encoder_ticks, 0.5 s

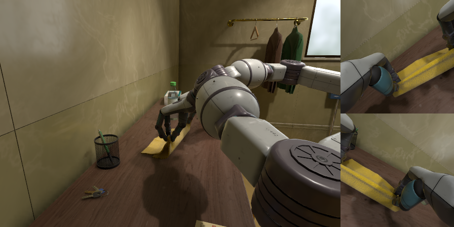R joints 136 -1 -93 82 -117 60 -122, 761 372 78, 12 8 -99, 80 58 14, 0, tips 22 42 153, 32 61 155, 7 61 153. L joints -30 88 78 125 54 -82 68, 630 549 78, 11 7 -99, -80 -58 -13, 0, tips 13 -49 151, 26 -65 155, 5 -71 154. Torso joints 279. Camera 22 978 387, 79 -55 -28, -57 -82 0
3598,2032,992,2985,719,2733,662,0,22,42,153,32,61,155,7,61,153,1702,3044,2933,3471,2666,1113,2826,0,13,-49,151,26,-65,155,5,-71,154,279

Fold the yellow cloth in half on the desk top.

3574,2094,972,3136,622,2753,773,0,24,73,142,28,41,146,7,55,150,1680,2989,2902,3590,2592,1105,2901,0,24,-75,141,29,-43,146,6,-62,150,278
